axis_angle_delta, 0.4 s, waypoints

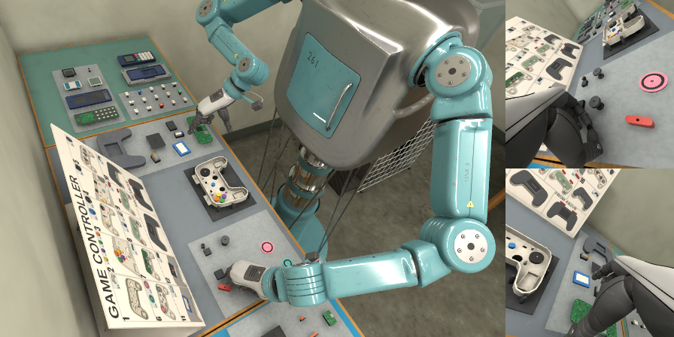R 329 -161 69, 0 1 -100, 95 -31 0, 72, tips 15 -12 123, 15 105 124, 6 44 74. L 458 271 -2, 0 0 -100, -54 84 0, 2, tips 17 -34 106, 18 -58 108, 6 -43 71. Base. Camera 687 462 756, -44 -49 -76, -84 52 15

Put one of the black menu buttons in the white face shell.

right thumb: 0.0 0.0 0.0; index: 0.0 0.0 0.0; middle: 0.0 0.0 0.0
left position: 0.0 0.0 0.9; gripper: 0.1; thumb: 0.0 -0.1 0.0; index: 0.0 0.1 0.0; middle: 0.0 0.0 0.0
base: 0.0 0.0 0.0
